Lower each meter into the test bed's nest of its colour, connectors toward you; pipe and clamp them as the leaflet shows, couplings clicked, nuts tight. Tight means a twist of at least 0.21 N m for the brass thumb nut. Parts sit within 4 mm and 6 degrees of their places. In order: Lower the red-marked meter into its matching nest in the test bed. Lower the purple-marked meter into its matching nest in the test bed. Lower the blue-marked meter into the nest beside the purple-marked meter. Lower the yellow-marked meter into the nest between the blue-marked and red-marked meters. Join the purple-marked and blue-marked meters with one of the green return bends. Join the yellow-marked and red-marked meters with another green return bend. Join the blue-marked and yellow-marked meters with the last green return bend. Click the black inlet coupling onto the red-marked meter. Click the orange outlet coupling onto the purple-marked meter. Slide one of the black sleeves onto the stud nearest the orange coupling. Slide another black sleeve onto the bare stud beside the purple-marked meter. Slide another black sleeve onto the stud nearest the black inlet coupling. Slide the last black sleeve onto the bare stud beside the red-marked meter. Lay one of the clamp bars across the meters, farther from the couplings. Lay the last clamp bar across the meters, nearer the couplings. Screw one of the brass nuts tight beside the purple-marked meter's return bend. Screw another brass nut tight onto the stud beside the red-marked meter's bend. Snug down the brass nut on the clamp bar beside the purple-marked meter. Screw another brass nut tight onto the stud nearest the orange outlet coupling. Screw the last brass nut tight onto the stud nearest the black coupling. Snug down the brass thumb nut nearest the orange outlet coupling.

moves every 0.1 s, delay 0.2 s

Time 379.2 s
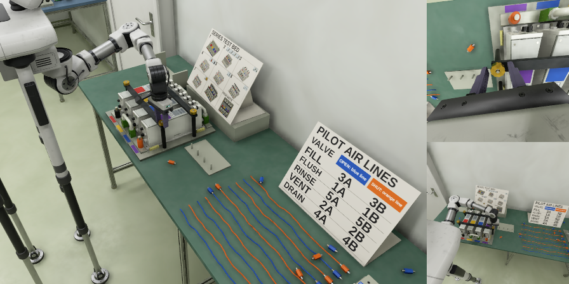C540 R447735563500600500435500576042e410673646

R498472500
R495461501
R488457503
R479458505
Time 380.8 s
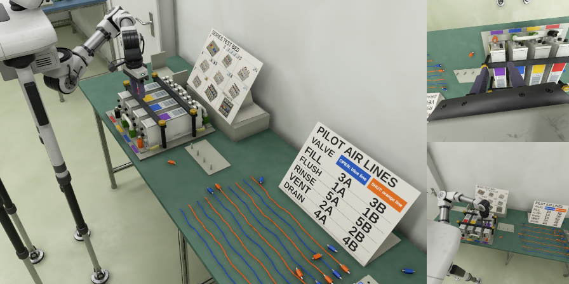C540 R426702568500600500435500576042e396658652

hold
hold
hold
hold
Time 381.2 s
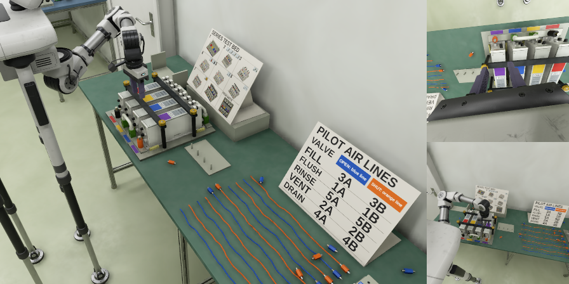C540 R426702568500600500435500576042e396658652

hold
hold
hold
hold
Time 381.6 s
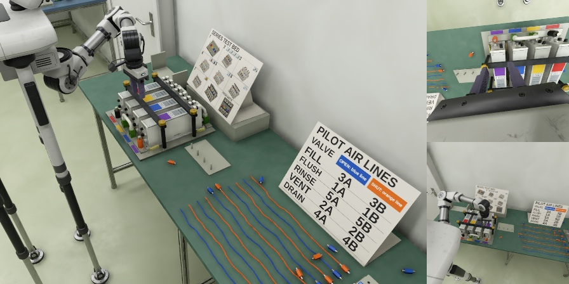C540 R426702568500600500435500576042e396658652

done
